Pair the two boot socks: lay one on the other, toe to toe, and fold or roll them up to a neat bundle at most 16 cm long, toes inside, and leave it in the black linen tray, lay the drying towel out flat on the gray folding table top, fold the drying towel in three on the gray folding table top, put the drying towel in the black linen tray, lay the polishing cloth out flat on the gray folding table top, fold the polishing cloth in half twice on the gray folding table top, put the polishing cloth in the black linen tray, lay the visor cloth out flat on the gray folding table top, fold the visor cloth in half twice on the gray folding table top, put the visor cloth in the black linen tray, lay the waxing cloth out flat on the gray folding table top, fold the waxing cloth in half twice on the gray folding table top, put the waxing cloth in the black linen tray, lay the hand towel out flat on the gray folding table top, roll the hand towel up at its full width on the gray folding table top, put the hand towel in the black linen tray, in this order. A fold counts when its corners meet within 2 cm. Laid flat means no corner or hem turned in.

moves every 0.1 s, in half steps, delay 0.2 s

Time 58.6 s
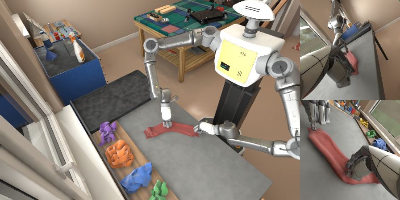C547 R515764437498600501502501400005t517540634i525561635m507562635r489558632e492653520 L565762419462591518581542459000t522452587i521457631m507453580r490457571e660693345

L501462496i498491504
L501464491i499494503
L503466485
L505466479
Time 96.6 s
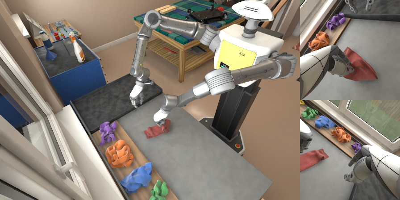C547 R464733460506600496431501428016t515528634i516573635m507548581r489544572e497610524 L504745427530595504594470516000t518451634i518434636m507452568r489453560e568628393

Lt505465480
Lt505465480
Lt505465480
Lt505465480
Lt505465480
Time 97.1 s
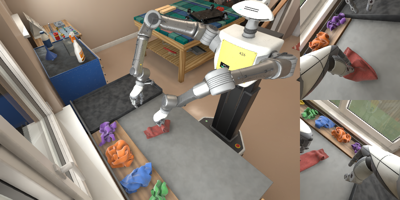C547 R464733460506600496431501428016t515528634i516573635m507548581r489544572e497610524 L503745427529595504594470516000t518451634i518434636m507452568r489453560e568629393

Lt505465480
Lt505465480
Lt505465480
Lt505465480
Lt505465480
Lt505465480
Lt505465480
Lt505465480
Lt505465480
Lt505465480
Lt505465480
Lt505465480
Lt505465480
Lt505465480
Lt505465480
Lt505465480
Lt505465480
Lt505465480
Lt505465480
Lt505465480
Lt505465480
Lt505465480
Lt505465480
Lt505465480
Lt505465480
Lt505465480
Lt505465480
L503498500t505465480
L496504499500496497500t505465480e497518505
L490510500499494494500t505465480
L482516502501490491500t505465480e493546510
L474520502502488490500t505465480e494566505
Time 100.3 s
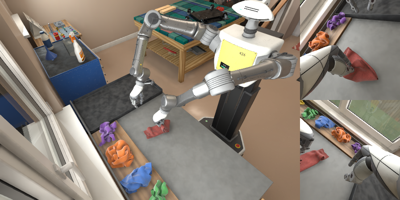C547 R464733460506600496431501428016t515528634i516573635m507548581r489544572e497610524 L502746427531595505593469518000t518451634i518434636m507452568r489453560e567630393

L477524498502486487500t505465480e495578507
L480526498502486487500t505465480
L484530499504486488500t505465480
L487530501504484488500t505465480
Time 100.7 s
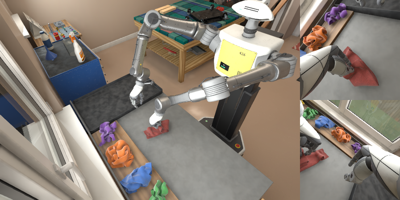C547 R464733460506600496431501428016t515528634i516573635m507548581r489544572e497610524 L497751427539592510588460525000t518451634i518434636m507452568r489453560e566641394

L493528500502486490500t505465480
L497520500502490494500t505465480
L500510500500494497500t505465480
Lt505465480
